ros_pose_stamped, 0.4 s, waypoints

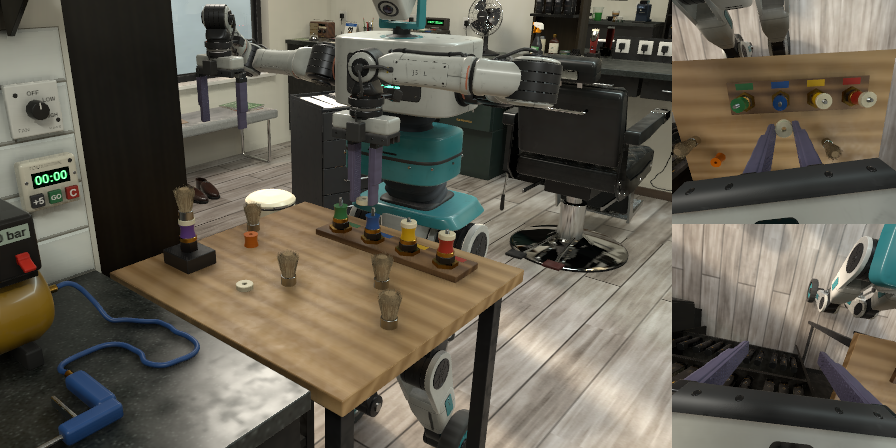R 256 -421 181, 0 0 -100, 0 100 0, 128. L 392 125 123, 1 0 -100, -3 100 0, 31. Base. Camera 1379 803 542, -74 -56 -37, -61 80 0
right_pose: {position: {x: 0.2559, y: -0.4215, z: 0.1806}, orientation: {x: 0.000, y: -1.000, z: 0.000, w: 0.000}}
right_gripper: {position: 0.1280}
left_pose: {position: {x: 0.3921, y: 0.1250, z: 0.1231}, orientation: {x: -0.013, y: 1.000, z: 0.002, w: 0.005}}
left_gripper: {position: 0.0313}
base: {forward: 0.0000, left: 0.0000, turn_left: 0.000}

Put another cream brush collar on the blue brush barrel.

right_pose: {position: {x: 0.2559, y: -0.4217, z: 0.1802}, orientation: {x: 0.000, y: -1.000, z: 0.000, w: 0.000}}
left_pose: {position: {x: 0.3546, y: 0.1197, z: 0.1092}, orientation: {x: 0.032, y: 0.999, z: 0.000, w: 0.000}}
left_gripper: {position: 0.0000}
